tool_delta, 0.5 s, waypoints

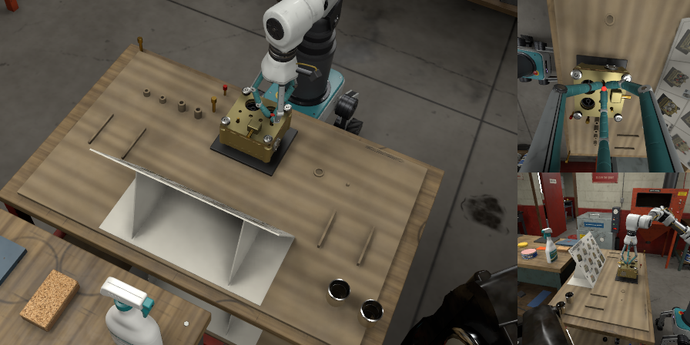R 106 1098 914, -1 100 -2, -77 -2 -63, 7, tips 0 -9 199, 9 5 199, -9 5 199. Base. Camera 1250, 5 83 56, 100 -7 0

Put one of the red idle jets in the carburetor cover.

R500497506499500500493t500504499i492496497m508497497
